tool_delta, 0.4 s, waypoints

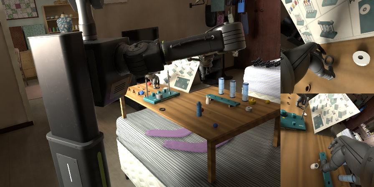R 294 345 1183, -1 100 0, 21 0 98, 24, tips 13 14 91, 13 65 92, 5 36 62, -8 34 56, -18 33 50. L 68 476 1531, 10 99 -4, -36 0 -93, 27, tips 14 -12 91, 14 -67 92, 5 -36 62, -8 -34 55, -18 -33 50. Base. Camera 698, -3 31 95, 99 10 0

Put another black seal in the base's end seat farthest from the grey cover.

R500500500500500500501t500501500i500500500m500500500r500500500l500500499 L500500507500500500499t500500500i500500500m500500500r500500500l500500499 B500500500
